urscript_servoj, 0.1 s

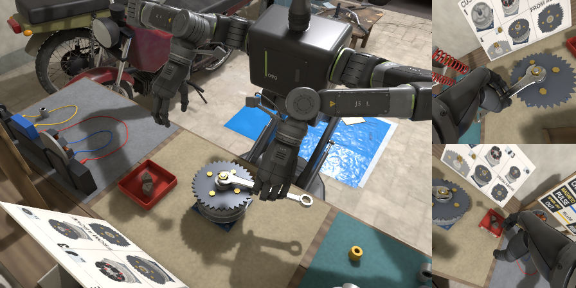R joints 126 40 -87 111 78 -89 71, 520 -123 182, 0 0 -100, 100 -1 0, 59, tips 15 10 124, 24 83 125, 6 84 125, -10 40 66, -21 39 59. L joints 135 45 -113 112 78 -70 86, 544 165 114, -1 -14 -99, -97 -23 4, 16, tips 15 -28 125, 21 -59 125, 3 -59 125, -12 -56 121, -28 -59 110. Torso joints 148. Base. Camera 976 347 713, -57 -42 -70, -59 81 0
servoj([2.1958, 0.6938, -1.5155, 1.9376, 1.3616, -1.5482, 1.2467]) # right
rq_move(100) # right
set_thumb([0.015, 0.010, 0.124]) # right
set_index([0.024, 0.083, 0.125]) # right
set_middle([0.006, 0.084, 0.125]) # right
set_ring([-0.010, 0.040, 0.066]) # right
set_little([-0.021, 0.039, 0.059]) # right
servoj([2.3642, 0.7770, -1.9666, 1.9635, 1.3632, -1.2183, 1.5040]) # left
rq_move(212) # left
set_thumb([0.015, -0.028, 0.125]) # left
set_index([0.021, -0.059, 0.125]) # left
set_middle([0.003, -0.059, 0.125]) # left
set_ring([-0.012, -0.056, 0.121]) # left
set_little([-0.028, -0.059, 0.110]) # left
set_torso([0.148])
set_base([0.000, 0.000, 0.0000])

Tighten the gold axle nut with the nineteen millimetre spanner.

servoj([2.1955, 0.6931, -1.5157, 1.9352, 1.3615, -1.5477, 1.2451]) # right
set_thumb([0.016, 0.009, 0.124]) # right
set_index([0.024, 0.084, 0.125]) # right
set_little([-0.021, 0.039, 0.060]) # right
servoj([2.3252, 0.7990, -1.9497, 1.8839, 1.4063, -1.1374, 1.2854]) # left
rq_move(253) # left
set_thumb([0.018, -0.043, 0.121]) # left
set_index([0.020, -0.055, 0.123]) # left
set_middle([0.005, -0.058, 0.125]) # left
set_ring([-0.012, -0.055, 0.121]) # left
set_base([0.000, 0.000, -0.0004])
